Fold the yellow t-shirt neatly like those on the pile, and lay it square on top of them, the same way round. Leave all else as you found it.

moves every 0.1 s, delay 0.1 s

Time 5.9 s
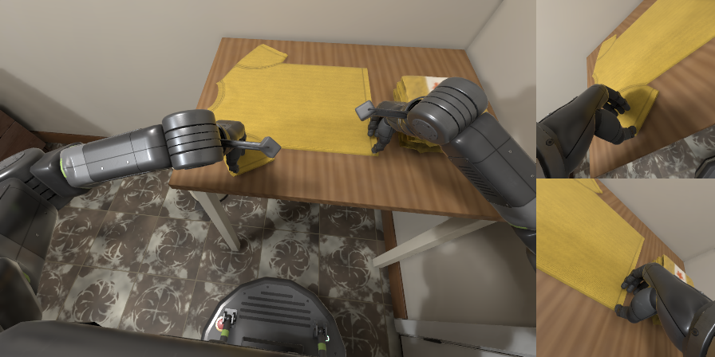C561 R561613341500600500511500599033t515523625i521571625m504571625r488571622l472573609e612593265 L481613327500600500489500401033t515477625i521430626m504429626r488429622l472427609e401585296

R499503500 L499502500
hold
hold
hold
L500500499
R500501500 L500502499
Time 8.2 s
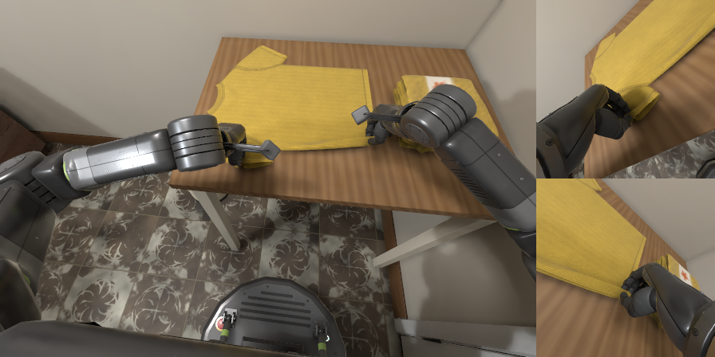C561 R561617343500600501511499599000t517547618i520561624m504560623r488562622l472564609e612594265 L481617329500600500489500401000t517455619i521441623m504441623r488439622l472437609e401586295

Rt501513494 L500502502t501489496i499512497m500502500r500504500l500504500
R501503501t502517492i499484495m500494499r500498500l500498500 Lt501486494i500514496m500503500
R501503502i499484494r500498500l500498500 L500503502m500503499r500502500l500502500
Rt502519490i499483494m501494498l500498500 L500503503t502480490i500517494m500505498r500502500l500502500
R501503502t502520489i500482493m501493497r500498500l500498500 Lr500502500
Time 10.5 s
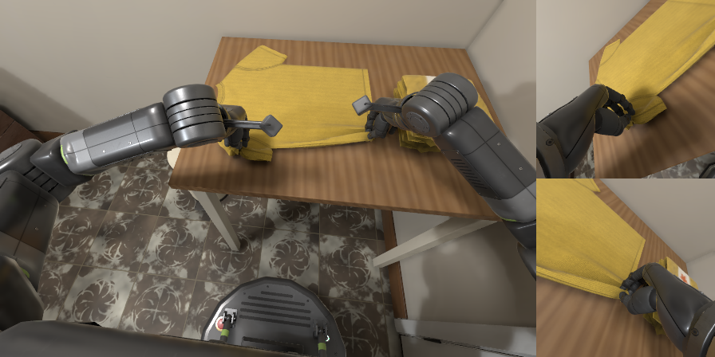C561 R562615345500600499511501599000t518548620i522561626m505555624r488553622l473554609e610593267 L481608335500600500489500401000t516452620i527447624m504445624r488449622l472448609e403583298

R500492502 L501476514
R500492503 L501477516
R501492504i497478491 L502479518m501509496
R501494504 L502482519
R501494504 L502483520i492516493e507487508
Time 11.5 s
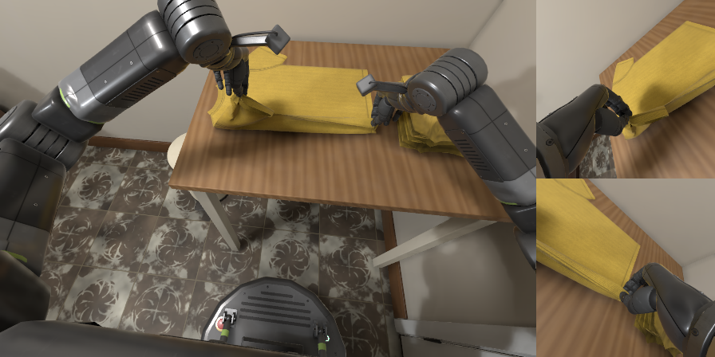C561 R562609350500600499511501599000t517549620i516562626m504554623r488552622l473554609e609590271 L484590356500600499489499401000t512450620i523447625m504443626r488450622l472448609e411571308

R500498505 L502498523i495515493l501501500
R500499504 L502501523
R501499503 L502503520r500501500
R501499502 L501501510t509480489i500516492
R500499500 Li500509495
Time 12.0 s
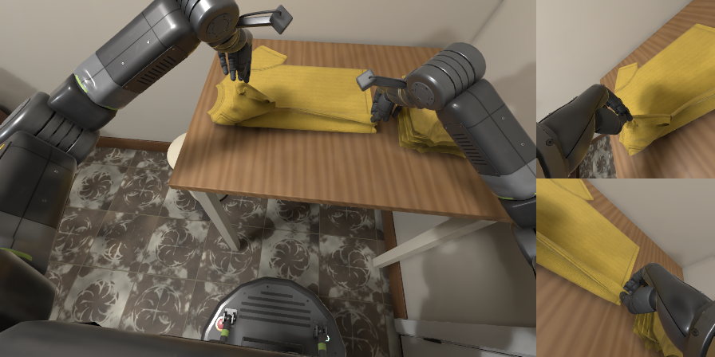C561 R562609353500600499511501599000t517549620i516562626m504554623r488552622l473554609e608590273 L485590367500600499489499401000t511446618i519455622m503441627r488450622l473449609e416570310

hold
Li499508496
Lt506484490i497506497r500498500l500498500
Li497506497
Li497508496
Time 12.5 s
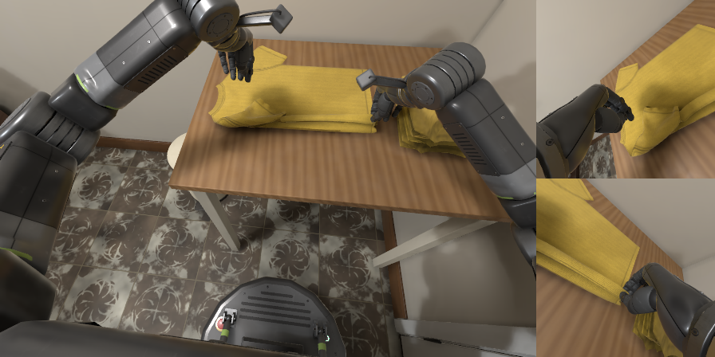C561 R563609353500600500511500599000t517549620i516562626m504554623r488552622l473554609e608590273 L485590368500600500489500401000t514442617i522455622m503446624r488450622l473448609e416570310

Lt504489493i498508496m501508496
Lt502496499i498502499m501506498
Lt500504503i498497500m501502499
L501499500500501500500t500506504i499496500m501501499
L503499502499503501500t499511505i500495501m500499500r500498500l500498500
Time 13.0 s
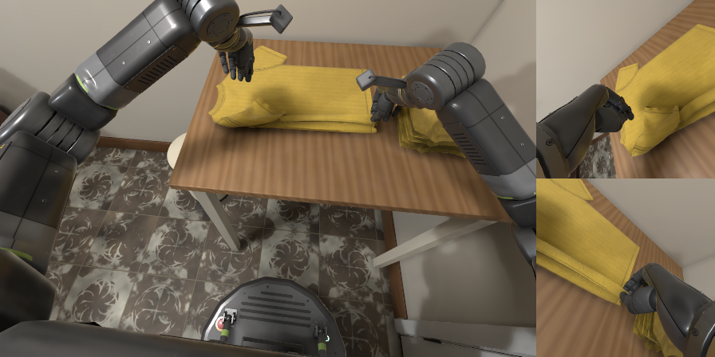C561 R563609353500600499511501599000t517549620i516562626m504554623r488552622l473554609e608590273 L485590368500600500489500401000t515442617i523454622m504448624r488449622l473447609e416570310

L505499504497506501500t499520507i501491503m500496501r500494500l500494500
L506501506496507501500t498524507i501489504m500495501r500493500
L507503507496508501500t498524507i502489504m500495501r500494500l500494500
L507505507496510502500t497525507i503487504m500493501r500495500l500495500
L507506506496510502500t497525507i503488504
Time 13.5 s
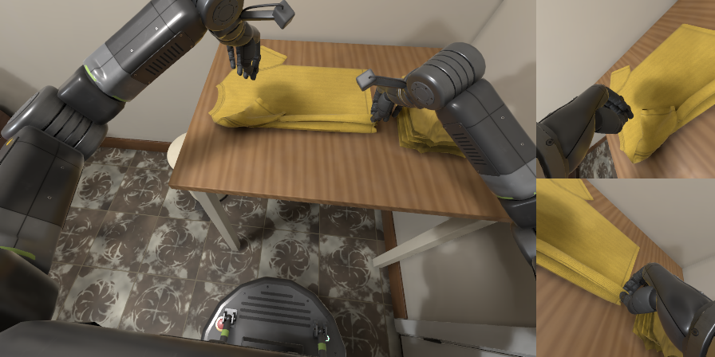C561 R563609353500600499511501599000t517549620i516562626m504554623r488552622l473554609e608590273 L488591371497600494477493403000t514443617i523451622m504446624r488442622l473440609e420569312

L506508506496510501500t497527507i503484505m500491502r500496500l500496500
L506510506495511501500t496526507i503486505m500493502r500498500l500498500
L506511505495512502500t497524505i503487503m500491502r500495500l500495500
L505513504495512502500t500507501i500497500m500497500r500498500l500498500
L504514503495511502500t501506500i499494499m500494500r500494500l500494500
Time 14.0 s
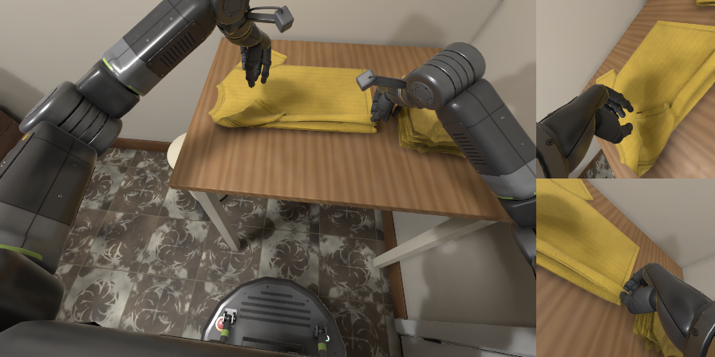C561 R563609353500600499511501599000t517549620i516562626m504554623r488552622l473554609e608590273 L492597374491599485457483411020t511471623i526435627m504436626r488436622l473434609e425568313

L502515502495510502500t502502501i497498499m500498500r500498500l500498500
L502515501496510502500t502505501i498495500m500494500r500494500l500494500
L500516501497509501500i498496500r500496500l500496500
L500518500498505500500
L499519499t501501500i499499499
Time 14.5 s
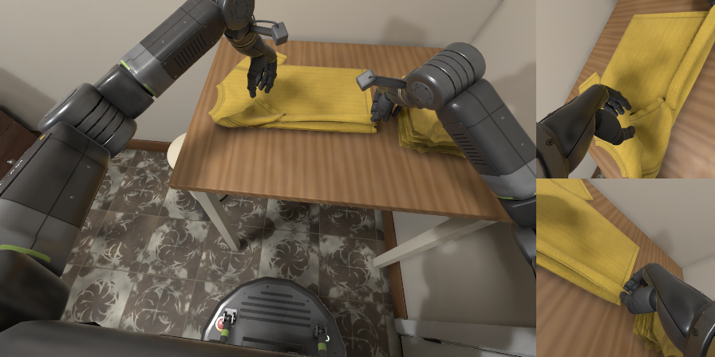C561 R563609353500600499511501599000t517549620i516562626m504554623r488552622l473554609e607590273 L492606375485597479443475422032t513477624i523429626m503430625r488429622l473427609e430570314

L499519499i499500499
L499514499t501500500
L499507499t501500500i499500500
hold
hold
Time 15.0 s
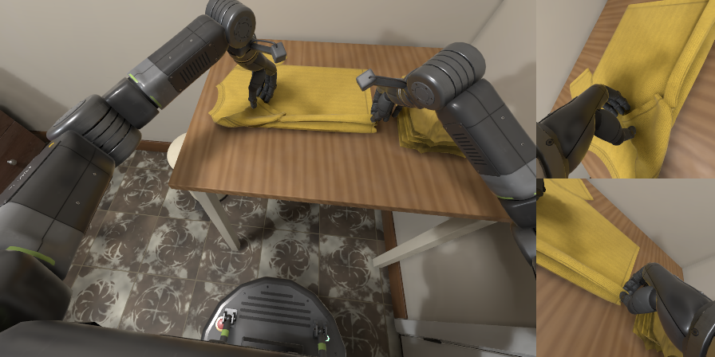C561 R563609353500600499511501599000t517549620i516562626m504554623r488552622l473554609e608590273 L492614375485597479442474422033t515477624i521429626m503429625r488429622l473427609e430574313

hold
L500499499
Li500501500m501501500r500503500l500502500
Lt501496499i500503499m501502499
L499499498t500499500i500502500m500502500r500501500l500501500
L499500497t500497500i500504500m500504500r500503500l500503500
L498500498500499501500i500504500m500504500r500505500l500505500
Lt500497501i500505500m500505500l500505500
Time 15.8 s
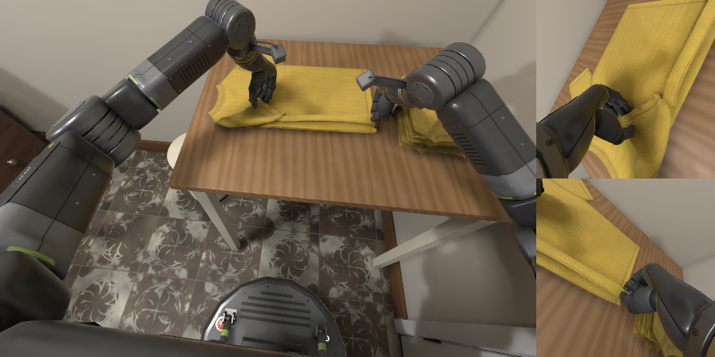C561 R563609353500600499511501599000t517549620i516562626m504554623r488552622l473554609e608590273 L492614375485597479443474422027t515475624i521433625m504433625r488432622l473430609e430574313

L499499498t500497500i500505500m500505500r500505500l500505500
L499500498t500496500i500504500m500504500l500504500
L499500498t500495500i500505500m500505500r500505500l500505500
L499500498
Lt500496500i500505500m500505500r500505500l500505500
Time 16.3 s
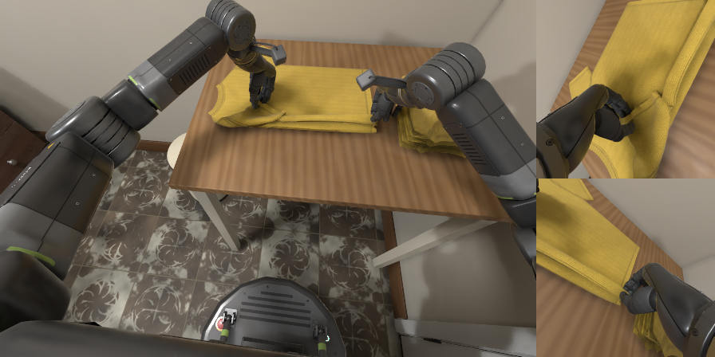C561 R563609353500600499511501599000t517549620i516562626m504554623r488552622l473554609e608590273 L492615374484596479443474422014t515469624i521440625m504440625r488440622l472438609e430574313

L499500498t500495500i500505500m500505500r500505500l500505500
Lt500495500i500505500m500505500r500505500l500505500
Lt500495500i500506500m500505500r500505500l500505500
Lt500494500i500506500m500506500r500505500l500506500
Lt500494500i500507499m500506500r500505500l500506500
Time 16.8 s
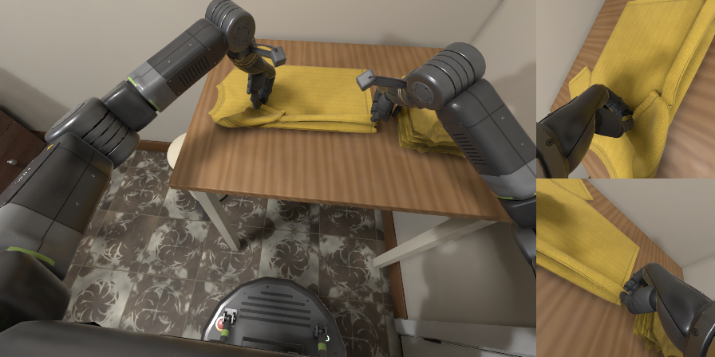C561 R563609353500600499511501599000t517549620i516562626m504554623r488552622l473554609e608590273 L492615374484596479443474422001t515463625i521447626m504447626r488448622l472446609e429575312

Lt500494499m500505499r500505500
Lt500492499m500504499
Lt501490497i499506498m500502498
Lt501484495i498509497m500504498
Lt502480492i498512495m501506497
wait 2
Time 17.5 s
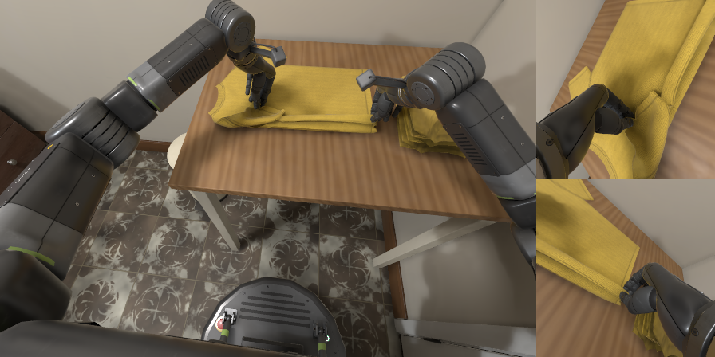C561 R563609353500600499511501599000t517549620i516562626m504554623r488552622l473554609e608590273 L492615374484596479443474422000t514461625i522449626m504451626r488453622l472451609e429575312

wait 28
L499498499
L499496501501500499500
R499499500 L498494504502500498500
R500500501 L498493506502500498500
R500501501 L498493506502500499500
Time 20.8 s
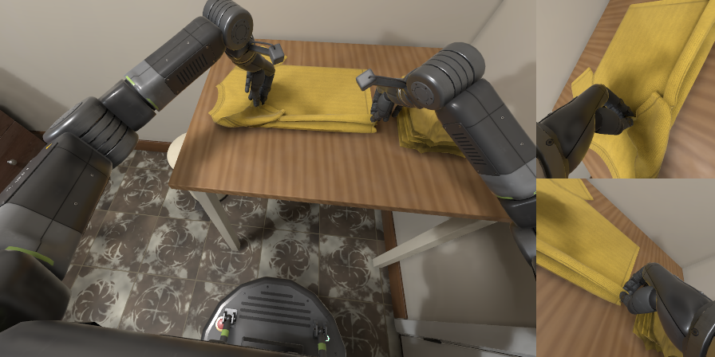C561 R562609353500600499511501599000t517549620i516562626m504554623r488552622l473554609e607590273 L492614375486597480443476422000t515461625i522449626m504450626r488453622l472451609e429575312

R500501501 L498493507503501498500
R499501501 L497493508503501498500
R499501501 L497493509503500498500
L497494510503500498500
R500501501501500500500 L497495510503500497500
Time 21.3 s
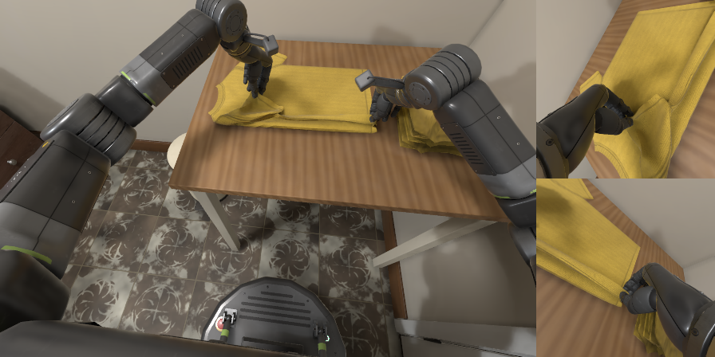C561 R563610354500600499511501599000t517549620i516562626m504554623r488552622l473554609e607590273 L491610381489598485442482421000t514460625i522449626m504450626r488453622l472451609e429573313

R500502501 L497496510503500497500
R500502500 L496498511503500498500
R500502500 L497499511503500498500e502496502
R500502501 L497500511503500498500
R499502501 L497501511503500498500
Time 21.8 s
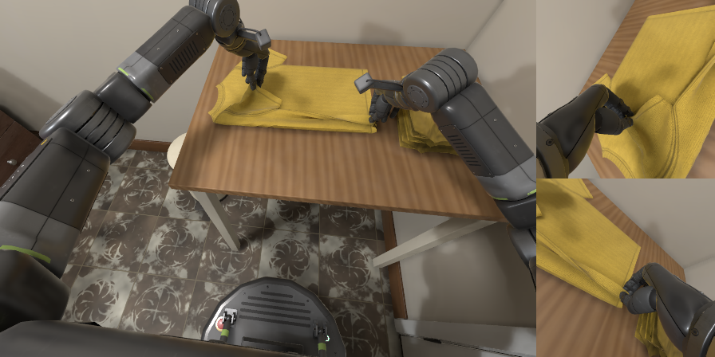C561 R563611355500600500511500599000t517549620i516562626m504554623r488552622l473554609e607591272 L489610387493599490441488420000t514460625i522449626m504450626r488453622l472451609e429572313

R499501500 L497502510
R500501500 L497503510502500499500
R500501500 L497503509503500498500
R500502500 L497503508
R499501500 L497503507502500499500
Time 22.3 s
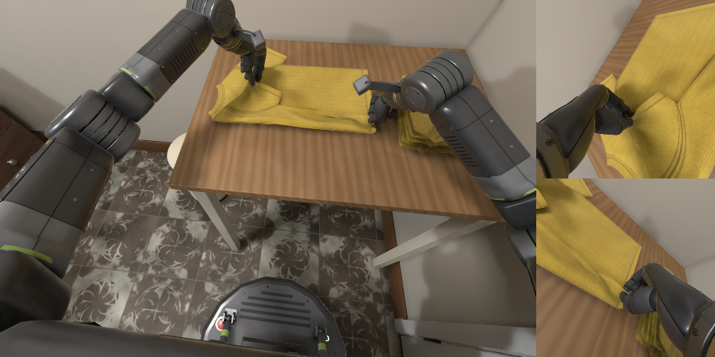C561 R563613356500600500511500599000t518549620i516562626m504554623r488552622l473554609e607591272 L488612393496600494440493420000t514460625i522449626m504450626r488453622l472451609e431572313

R499500500 L498502506502500499500
L499502503
R500499499
hold
hold
hold
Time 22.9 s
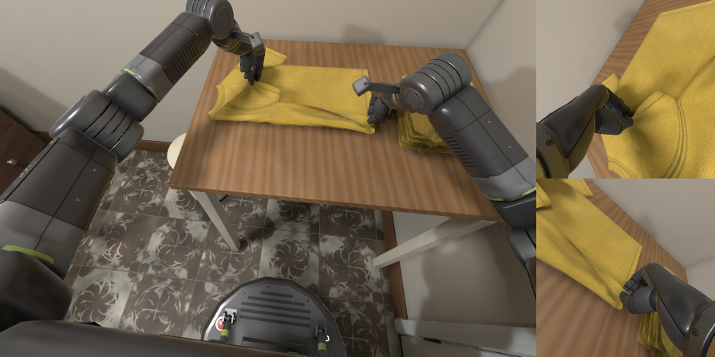C561 R563614356500600500511500599000t518549620i516562626m504554623r488552622l473554609e606592272 L487613396497600496440495420000t514460625i522449626m504450626r488453622l472451609e432572314

R500499500 L499500498
R500500501t500513494i503481494m500497499r500503500l499502500 L499502497
R499499502t498496501i503490497m500503501r500507500l499506500 L499502497500499500500t502486495i498507497m500503498r500497500l500498500
R500499502t497487504i503496499m500505502r500508500l500507500 L499501499t501493498i499502499m500500499r500495500l500496500
R500499503t496481504i503502499m500510502r500509500l500507500 L501499501t501504499i499490501m500492499r500490500l500490500
R500500504t497486503i503502500m500505501r500503500l500503500 L502499502t501500499i499499499m500497499r500495500l500495500
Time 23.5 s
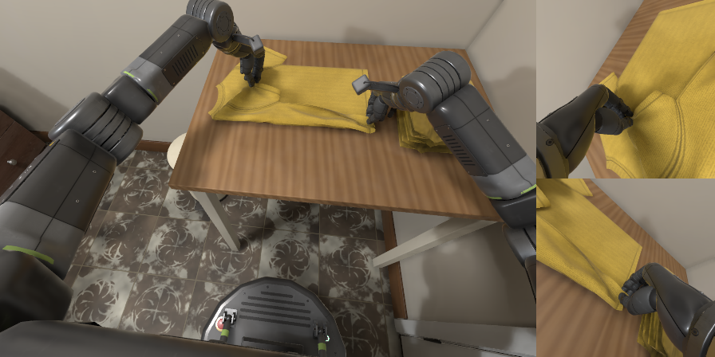C561 R563614357500600500511500599000t518546621i519560626m504556624r488556622l472558609e606591273 L487614395497600496441495419000t514460625i522448626m504450626r488452622l472450609e431573313

R500499504t499490501i501507500m500506500r500506500l500507500 L502499502t500506500i499494499m500492500r500493500l500494500
R501499504500500499500t500499500i500502500m500501500r500502500l500503500 L502498502t500503500i500498499m500497500r500497500
R501498505t501495499i499506500m500506499r500507500l500507500 L502497502t500508500i500492500m500492500r500492500l500493500
R500498506t500499499i500501500m500501499r500502500l500502500 L502496502t500503500i500498500m500498500r500497500l500496500
R500498506t500495500i500505500m500505500r500505500l500505500 L503493502t500507500i500494500m500494500r500493500l500493500
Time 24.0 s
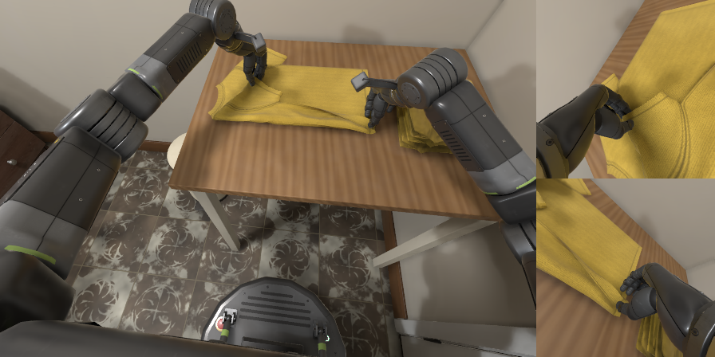C561 R563614359501600500511500599021t515529625i521565625m504565625r488566622l472567609e605591274 L488614397497600496441495419010t515465624i521441625m504441625r488441622l472439609e434572314

R500499506t500497500 L503489503t500503500i500497500m500498500r500497500l500497500
R500499506 L502486503t500507500i500492500m500492500r500492500l501492500
R501499505 L502484503
R500499503 L502484503
R500498502 L502485502t500502500l500499500
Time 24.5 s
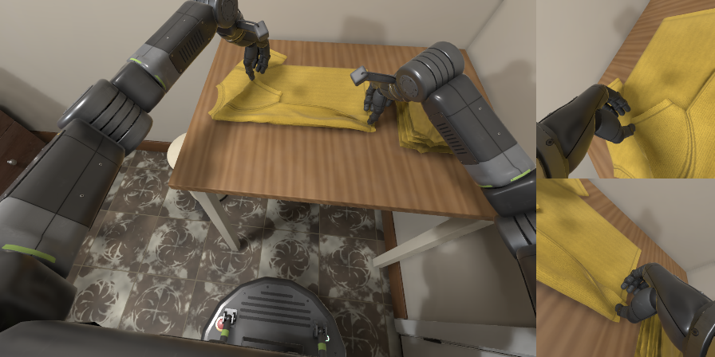C561 R564614363501600500511500599030t515524624i521570625m504570625r488570622l472572609e603590276 L490609399497600496441495419027t515474624i521432625m504432625r488431622l473429609e437568315

R500498501 L500491500
hold
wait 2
R499499499
hold
R498499499
